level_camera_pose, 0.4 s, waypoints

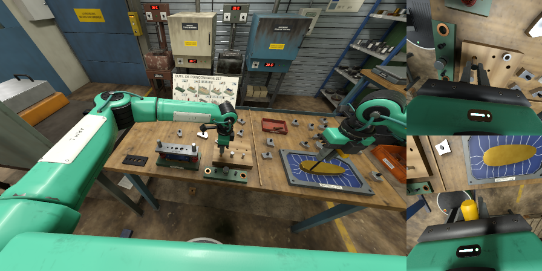R 428 399 279, 0 100 0, 100 0 -7, 19. L 91 525 416, 1 100 -1, 14 1 99, 16. Base. Head 3 46. Camera 616, 0 72 70, 100 0 0
R607600320500600500600500493019 L523631354501600499514501599016 B500500500 E500500

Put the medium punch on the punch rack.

R607600320500600500600500493011 L523636354502600500514500599000
